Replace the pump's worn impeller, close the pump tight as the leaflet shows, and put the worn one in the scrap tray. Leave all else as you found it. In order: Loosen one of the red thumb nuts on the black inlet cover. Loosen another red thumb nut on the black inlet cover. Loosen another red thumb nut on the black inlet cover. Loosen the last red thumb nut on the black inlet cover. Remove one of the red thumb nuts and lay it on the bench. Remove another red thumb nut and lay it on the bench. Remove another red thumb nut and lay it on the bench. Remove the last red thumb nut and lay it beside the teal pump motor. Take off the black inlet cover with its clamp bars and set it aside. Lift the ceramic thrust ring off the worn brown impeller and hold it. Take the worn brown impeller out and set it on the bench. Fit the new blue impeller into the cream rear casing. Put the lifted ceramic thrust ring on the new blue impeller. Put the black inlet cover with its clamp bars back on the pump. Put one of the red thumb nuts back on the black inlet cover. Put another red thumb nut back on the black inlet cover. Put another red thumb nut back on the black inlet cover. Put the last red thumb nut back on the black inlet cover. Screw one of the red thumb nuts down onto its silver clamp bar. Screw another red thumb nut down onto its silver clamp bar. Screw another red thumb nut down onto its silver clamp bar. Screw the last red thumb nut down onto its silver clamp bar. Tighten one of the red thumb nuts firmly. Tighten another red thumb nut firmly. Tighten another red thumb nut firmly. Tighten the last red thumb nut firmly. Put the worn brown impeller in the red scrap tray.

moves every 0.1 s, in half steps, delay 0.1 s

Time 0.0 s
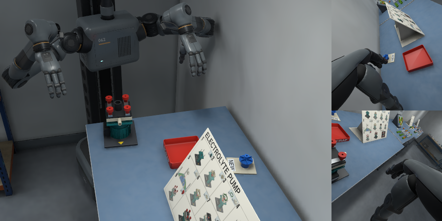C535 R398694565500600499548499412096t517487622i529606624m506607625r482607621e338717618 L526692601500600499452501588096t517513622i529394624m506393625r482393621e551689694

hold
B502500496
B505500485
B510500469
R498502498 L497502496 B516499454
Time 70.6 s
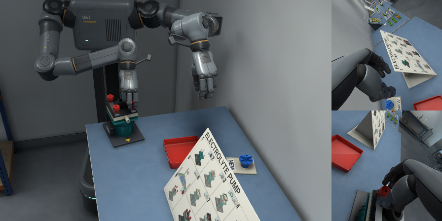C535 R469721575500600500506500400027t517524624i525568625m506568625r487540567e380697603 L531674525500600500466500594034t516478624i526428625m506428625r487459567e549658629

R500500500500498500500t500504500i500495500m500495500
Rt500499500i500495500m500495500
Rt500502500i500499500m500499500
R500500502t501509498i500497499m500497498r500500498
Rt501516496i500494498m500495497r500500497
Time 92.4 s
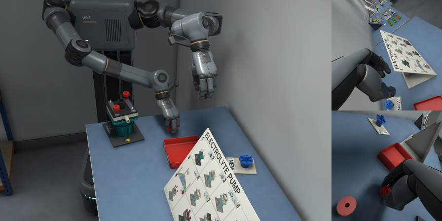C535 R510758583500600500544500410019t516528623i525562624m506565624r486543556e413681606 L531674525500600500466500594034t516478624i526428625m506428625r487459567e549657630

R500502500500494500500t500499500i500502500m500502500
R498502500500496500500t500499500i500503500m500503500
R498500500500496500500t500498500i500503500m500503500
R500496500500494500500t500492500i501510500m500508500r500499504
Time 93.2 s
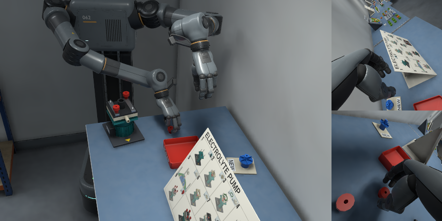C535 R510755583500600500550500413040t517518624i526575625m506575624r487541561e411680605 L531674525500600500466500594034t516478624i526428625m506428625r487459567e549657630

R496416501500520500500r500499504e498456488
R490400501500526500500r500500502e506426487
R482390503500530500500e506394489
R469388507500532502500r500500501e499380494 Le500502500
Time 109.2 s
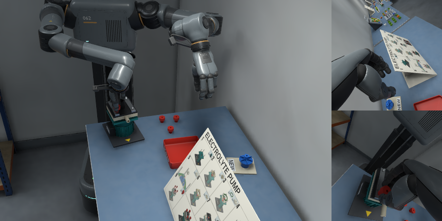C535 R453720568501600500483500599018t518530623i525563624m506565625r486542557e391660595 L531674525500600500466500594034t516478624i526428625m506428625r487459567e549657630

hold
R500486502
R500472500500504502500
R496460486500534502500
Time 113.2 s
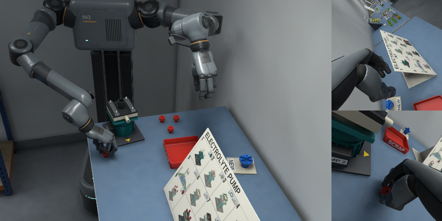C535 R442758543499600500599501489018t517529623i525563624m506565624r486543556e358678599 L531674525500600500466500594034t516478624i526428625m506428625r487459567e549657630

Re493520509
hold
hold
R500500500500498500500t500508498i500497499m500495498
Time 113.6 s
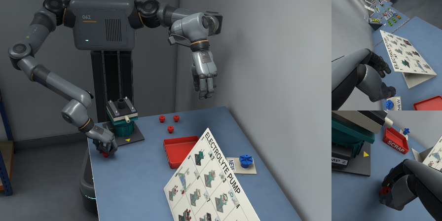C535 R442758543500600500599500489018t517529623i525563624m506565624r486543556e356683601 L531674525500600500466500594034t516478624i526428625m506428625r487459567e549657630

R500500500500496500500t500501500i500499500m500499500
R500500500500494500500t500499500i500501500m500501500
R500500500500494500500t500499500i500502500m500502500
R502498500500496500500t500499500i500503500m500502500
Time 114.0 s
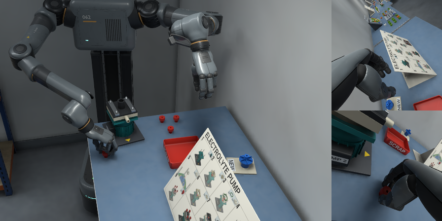C535 R442758542500600500600500493021t517527623i525564624m506566624r486543556e357683601 L531674525500600500466500594034t516478624i526428625m506428625r487459567e549657630

R500498502500496500500t500498500i500503500m500503500
R500494502500494500500t500492500i501508500m500508500r500499503
R500490500500494500500t500491500i501509500m500508500r500499505
R500472500500500500500r500499505
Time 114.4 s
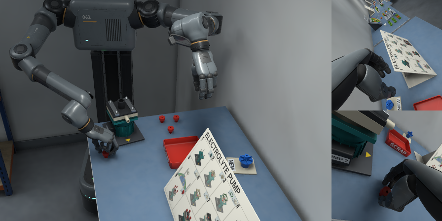C535 R442757543500600500600500496031t517523623i526570624m506572624r487542558e358684601 L531674525500600500466500594034t516478624i526428625m506428625r487459567e549657630

R500450500500508500500i500504500r500499505
R500424502500520500500r500499505
R501404506500530500500r500499504
R504390516500536500500r500499503
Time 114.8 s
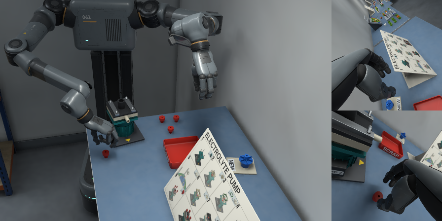C535 R443744543500600500599500486041t517518623i526575624m506576624r487541564e354678600 L531674525500600500466500594034t516478624i526428625m506428625r487459567e549657630

R510386527500540502500e462432506
R517392544502542502500e469434507
R525408563502542500500
R533438586500540500500
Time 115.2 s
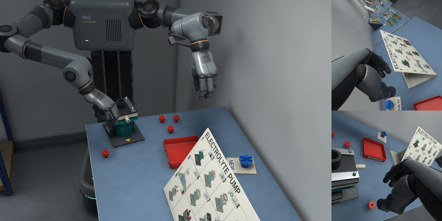C535 R445720550500600500591500458041t517518623i526575624m506576624r487540566e345664602 L531674525500600500466500594034t516478624i526428625m506428625r487459567e549657630

R539466601500540500500
R540492605502540500500
R537506598502536500500
R529518575502528500500
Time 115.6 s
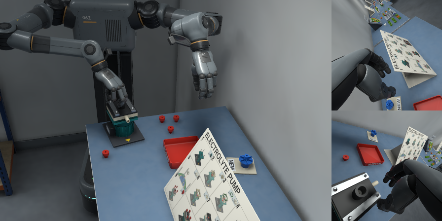C535 R454714572500600500574500433041t517518623i526575624m506576624r487540566e344662602 L531673525500600500466500594034t516478624i526428625m506428625r487459567e549657630

R521522549500522500500
R510516525500512500500
hold
hold
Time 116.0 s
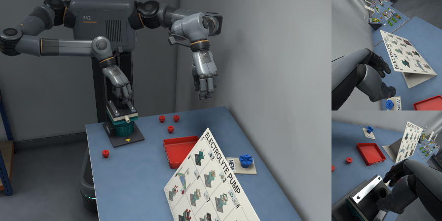C535 R458717581500600499564499424041t517518623i526575624m506576624r487540566e350667600 L531674525500600500466500594034t516478624i526428625m506428625r487459567e549657630

R500500502
R500502502t500503500i500498500m500498500
R498514500t500505500i500496500m500495500
R496524501
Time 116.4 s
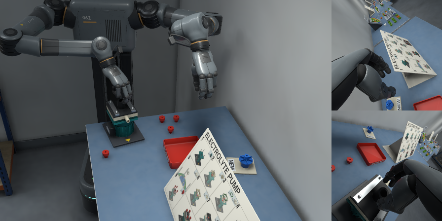C535 R458718581500600500565500424039t517519623i526575624m506575624r487540566e350667600 L531674525500600500466500594034t516478624i526428625m506428625r487459567e549657630

R498526500t500504500i500496500m500496500
R498520500t500503500i500496500m500496500
R500512500t500503500m500496500
R500504500t500503500i500497500m500495500
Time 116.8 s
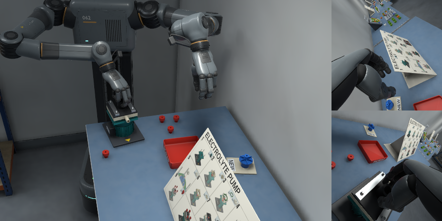C535 R457723581500600500565500424029t517524623i526569624m506569624r487540566e349670600 L531674525500600500466500594034t516478624i526428625m506428625r487459567e549657630

R500500500500498500500t500504500i500497500m500501500
Rt500499500i500497500
Rt499500500i500501500m500499500
Rt501512497i500496499m500492498r500500499
Rt502522493i499491497m500488496r500500497
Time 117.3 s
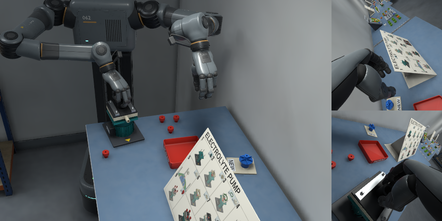C535 R457723581500600500565500424028t517524624i525568624m506569625r487540566e349670600 L531674525500600500466500594034t516478624i526428625m506428625r487459567e549657630

Rt501514496i499493498m500492497
R500498500t502518495i499492498m500491497r500500497
R500488500t502520494i499490498m500489496r500500497
R500474500e500478498
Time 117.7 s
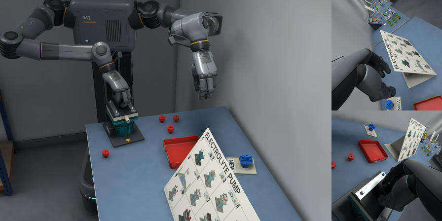C535 R457723581500600500565500424023t517527623i525567624m506567624r487540563e349670600 L531674525500600500466500594034t516478624i526428625m506428625r487459567e549657630

R500460500t502522493i499489497m500488495r500500497
R500452498t503526491i499488496m500486494r500500497
R500452484500502500500t504529490i499486496m500485494
R501458464500506500500t504530489m500484494r500501498
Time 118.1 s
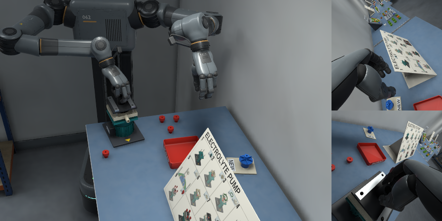C535 R457716581500600500565500424022t516527623i525566624m506567624r487540560e349665600 L531674525500600500466500594034t516478624i526428625m506428625r487459567e549657630

R499470441500510500500i499486496
R501480425500512500500i499485495r500501499
R501486413500512500500e517488493
R501490409500512500500m500484493r500501499e523488491
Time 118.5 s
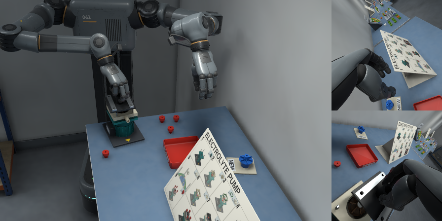C535 R457709567500600501559500419022t516528623i525566624m506566625r487541558e352661599 L531674525500600500466500594034t516478624i526428625m506428625r487459567e549657630

R500494407498512500500e527494490
R500498407498512500500e531498489
R500508407498512500500e535504489
R501520409498512500500e539510490
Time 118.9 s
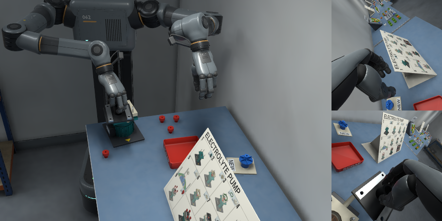C535 R457709549500600501553501415022t516528623i525566624m506566625r487542557e357661597 L531674525500600500466500594034t516478624i526428625m506428625r487459567e549657630

R500536415498514498500e537518492
R499550423498514498500
R499566439498512500500
R501578451498512500500
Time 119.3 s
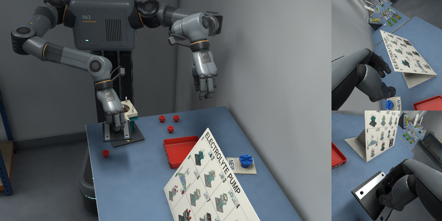C535 R457716530500600501544501410022t516528623i525566624m506566625r487542557e366664595 L531674525500600500466500594034t516478624i526428625m506428625r487459567e549657630

R501586464498512500500
R500586476498512498500
R500582486498512498500e527540506
R499576494498510500500e525534506
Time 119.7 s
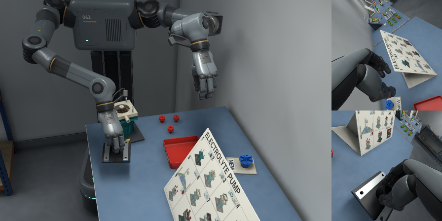C535 R457734521500600501536501407022t516528623i525566624m506566625r487542557e374674595 L531674525500600500466500594034t516478624i526428625m506428625r487459567e549657630

R500566498498508500500e520534509
R500556502498508500500e516532510
R500544502e513526508
R500534502e511518506
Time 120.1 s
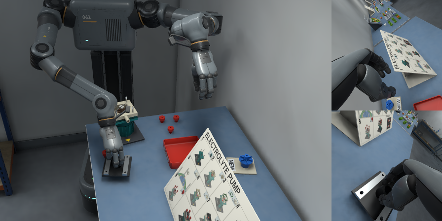C535 R457749519500600500529500404022t516528623i525566624m506566625r487542557e379681597 L531674525500600500466500594034t516478624i526428625m506428625r487459567e549657630

R500524502e507512505
R500516502e505510503
R500508502e502504502
hold
